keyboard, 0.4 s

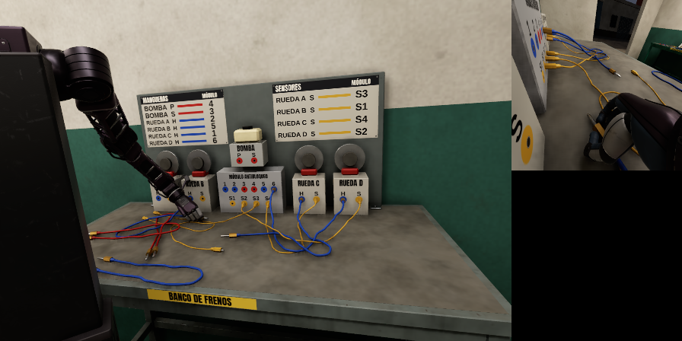R -246 421 1063, 38 87 31, 55 5 -83, 7, tips 14 25 89, 15 54 90, 6 37 61, -8 34 54, -18 33 49. Base. Camera 423, -2 22 97, 100 7 0

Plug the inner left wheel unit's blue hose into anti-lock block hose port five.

> a6 r1 w2 i1 e6 j1 z7 thumb 0 -4 1 index -1 4 2 ring 0 0 1
